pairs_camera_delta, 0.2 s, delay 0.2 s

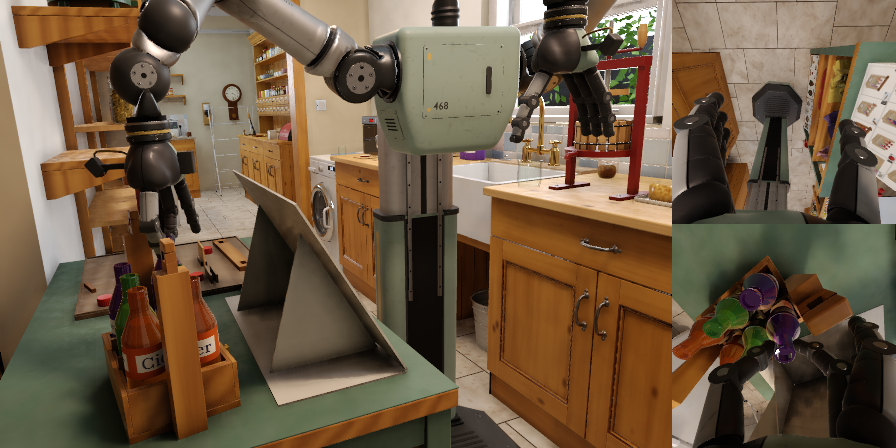R -250 28 725, 6 97 25, -2 -24 97, 16, tips 0 -17 144, 23 78 145, 0 17 146, -23 88 141. L 348 -148 774, 5 97 23, -96 11 -27, 126, tips 0 76 145, 23 -74 147, 0 -74 147, -23 -74 147. Base. Camera 1227, -5 -97 -23

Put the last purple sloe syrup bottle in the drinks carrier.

R: position x=+2 y=+30 z=+7 rotation rx=-0.1 ry=+0.0 rz=+0.0 grip=-15 thumb thumb_x=+0 thumb_y=+18 thumb_z=-7 index index_x=+0 index_y=+0 index_z=+0 middle middle_x=+0 middle_y=-26 middle_z=-12 ring ring_x=+0 ring_y=+1 ring_z=+0 | L: position x=+0 y=+0 z=+0 rotation rx=+0.0 ry=+0.0 rz=+0.0 | base forward=+0 left=+0 turn_left=+0.0
